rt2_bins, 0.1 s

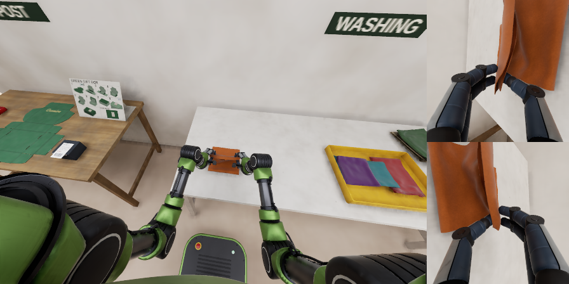R 586 -67 111, 73 38 -56, 61 0 79, 1, tips 0 -8 145, 12 9 146, -12 10 146. L 586 82 112, 74 -37 -56, -61 0 -79, 1, tips 0 9 144, 12 -9 146, -12 -9 145. Base. Head 8 52. Camera 107 11 861, 61 9 -79, 14 -99 0

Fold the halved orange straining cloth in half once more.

0 132 128 124 128 130 128 255 128 128 128 128 128 128 128 128 128 131 128 124 128 130 128 255 128 128 128 128 128 128 128 128 128 128 128 128 128 128
